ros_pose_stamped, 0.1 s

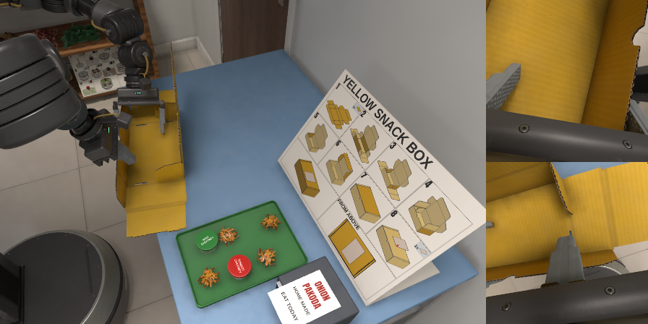R 486 -124 920, 37 3 -93, -20 -97 -11, 0. L 528 60 828, -22 -55 -80, -98 14 17, 110. Base. Camera 540 -703 1528, 24 59 -77, 93 -38 0
right_pose: {position: {x: 0.4858, y: -0.1236, z: 0.9200}, orientation: {x: -0.976, y: 0.107, z: -0.185, w: 0.036}}
right_gripper: {position: 0.0000}
left_pose: {position: {x: 0.5276, y: 0.0601, z: 0.8282}, orientation: {x: 0.643, y: -0.699, z: 0.135, w: 0.282}}
left_gripper: {position: 0.1098}
base: {forward: 0.0000, left: 0.0000, turn_left: 0.000}

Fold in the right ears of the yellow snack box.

right_pose: {position: {x: 0.4444, y: -0.1396, z: 0.9152}, orientation: {x: -0.984, y: 0.107, z: -0.130, w: 0.066}}
right_gripper: {position: 0.0005}
left_pose: {position: {x: 0.5271, y: 0.0606, z: 0.8230}, orientation: {x: 0.648, y: -0.693, z: 0.123, w: 0.291}}
left_gripper: {position: 0.1096}
